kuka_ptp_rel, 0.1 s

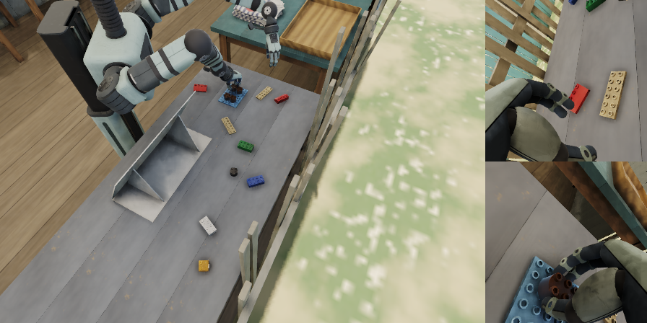R joints 117 -12 44 100 20 16 -24, 445 122 28, 0 0 -100, 71 70 0, 24, tips 13 21 104, 21 58 105, 5 58 105, -8 37 47. L joints 113 17 9 53 -38 -52 -57, 620 180 127, 0 0 -100, -23 97 0, 46, tips 12 -10 104, 20 -69 105, 5 -69 105, -8 -34 55. Torso joints 630. Base. Camera 433 -855 945, 3 52 -86, 100 -5 1

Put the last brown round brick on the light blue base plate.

R: PTP_REL {A1 -0.47, A2 -0.18, A3 -0.26, A4 -0.36, A5 -0.17, A6 0.13, A7 -0.16}
R: GRIP(9.1)
L: PTP_REL {A1 -0.16, A2 0.03, A3 0.12, A4 -0.24, A5 0.02, A6 -0.14, A7 0.02}
